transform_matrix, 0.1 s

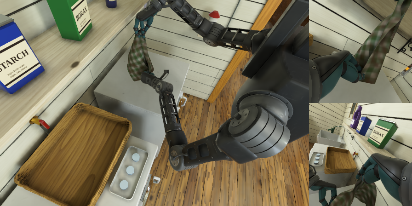R 614 -73 412, -6 26 -96, 41 89 22, 0, tips 6 51 120, 21 47 124, 5 65 126, -12 50 121. L 564 -79 176, 37 -80 -47, -91 -42 0, 0, tips 14 -41 124, 21 -48 125, 2 -50 125, -12 -47 122. Base. Camera 188 552 860, 26 -53 -80, -83 -54 9
right matrix: -0.910 0.410 -0.061 0.614 0.382 0.886 0.262 -0.073 0.162 0.215 -0.963 0.412; gripper: 0.000; thumb: 0.006 0.051 0.120; index: 0.021 0.047 0.124; middle: 0.005 0.065 0.126; ring: -0.012 0.050 0.121
left matrix: 0.199 -0.906 0.374 0.564 -0.430 -0.423 -0.798 -0.079 0.881 -0.001 -0.474 0.176; gripper: 0.000; thumb: 0.014 -0.041 0.124; index: 0.021 -0.048 0.125; middle: 0.002 -0.050 0.125; ring: -0.012 -0.047 0.122
base: 0.000 0.000 0.000

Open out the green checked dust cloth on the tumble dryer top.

right matrix: -0.939 0.344 -0.002 0.628 0.333 0.909 0.251 -0.091 0.088 0.235 -0.968 0.405; thumb: 0.018 0.076 0.107; index: 0.019 0.029 0.115; middle: 0.005 0.052 0.121
left matrix: 0.195 -0.901 0.387 0.572 -0.546 -0.428 -0.720 -0.061 0.815 -0.071 -0.575 0.187; thumb: 0.019 -0.075 0.106; index: 0.019 -0.027 0.113; middle: 0.005 -0.039 0.119
